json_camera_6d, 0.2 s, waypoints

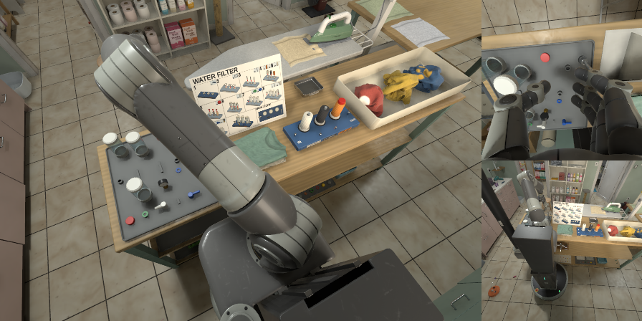R -325 -191 936, 1 51 86, 96 -25 14, 42, tips 0 -33 176, 30 31 178, 0 31 179, -30 31 178. Base. Head -26 60. Camera 894, 0 -50 -87
{"arm": {"position": [-0.325, -0.191, 0.936], "rotation": [-0.289, -0.824, 0.488, 0.957, -0.253, 0.140], "gripper": 0.042, "thumb": [0.000, -0.033, 0.176], "index": [0.030, 0.031, 0.178], "middle": [0.000, 0.031, 0.179], "ring": [-0.030, 0.031, 0.178]}, "base": [0.000, 0.000, 0.000], "head": [-0.454, 1.046]}

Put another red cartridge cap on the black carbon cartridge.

{"arm": {"position": [-0.389, -0.136, 1.039], "rotation": [-0.133, -0.859, 0.494, 0.991, -0.115, 0.066], "gripper": 0.041, "thumb": [0.000, -0.032, 0.176], "index": [0.030, 0.031, 0.178], "middle": [0.000, 0.032, 0.179], "ring": [-0.030, 0.032, 0.178]}, "base": [0.000, 0.000, -0.001], "head": [-0.449, 1.045]}
